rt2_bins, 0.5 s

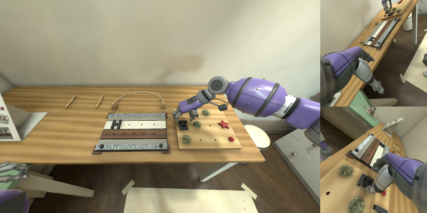R 487 -123 59, 0 0 -100, -1 100 0, 57, tips 15 11 124, 24 83 125, 6 83 125, -10 40 66. L 191 458 108, 0 0 -100, -86 50 0, 93, tips 15 8 124, 21 -98 127, 4 -102 125, -12 -103 122. Base. Head 0 47. Camera 162 0 500, 69 0 -73, 0 -100 0

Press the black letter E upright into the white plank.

0 129 128 102 128 128 128 102 128 128 128 128 128 128 128 128 128 128 128 128 128 128 128 128 128 128 7 128 128 128 128 128 128 128 128 128 128 128 128 128 128 128 128 128
